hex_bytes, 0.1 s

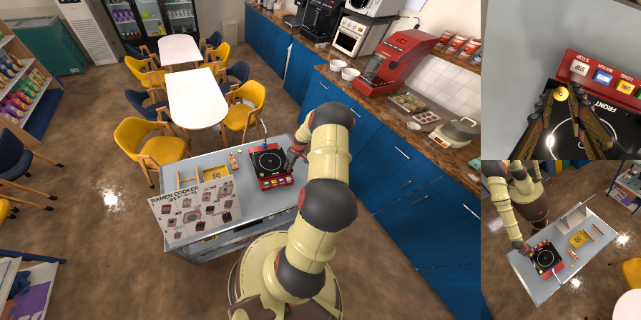R 315 913 619, 0 100 0, -78 0 -63, 25. Base. Head -19 53. Camera 1015, 0 80 60, 100 0 0

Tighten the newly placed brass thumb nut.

8007FA8008047FAAC1E30800800800800800
